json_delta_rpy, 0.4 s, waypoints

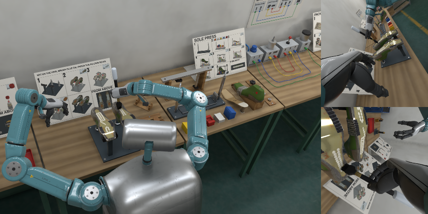R 606 -67 272, 79 -15 -59, 13 99 -7, 8, tips 16 34 124, 22 58 125, 5 56 126. L 515 259 292, 0 0 -100, -42 91 0, 85, tips 15 3 125, 21 -97 125, 4 -97 125. Base. Camera -572 400 1433, 60 -38 -70, -45 -89 9

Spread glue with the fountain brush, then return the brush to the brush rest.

{"right": {"position": {"x": 15.2, "y": -1.0, "z": -4.0}, "rotation": {"roll": -0.1, "pitch": 0.1, "yaw": -0.1}, "grip": 0.00, "thumb": {"thumb_x": 1.9, "thumb_y": 15.7, "thumb_z": -5.0}, "index": {"index_x": -1.2, "index_y": -11.1, "index_z": -4.2}, "middle": {"middle_x": 0.2, "middle_y": -3.1, "middle_z": -1.0}}, "left": {"position": {"x": -0.7, "y": -0.8, "z": 0.5}, "thumb": {"thumb_x": 0.0, "thumb_y": 0.9, "thumb_z": 0.0}, "index": {"index_x": 0.9, "index_y": -0.6, "index_z": 0.0}, "middle": {"middle_x": 0.1, "middle_y": -0.1, "middle_z": -0.1}}, "base": {"forward": 0.2, "left": -0.4, "turn_left": 0.0}}
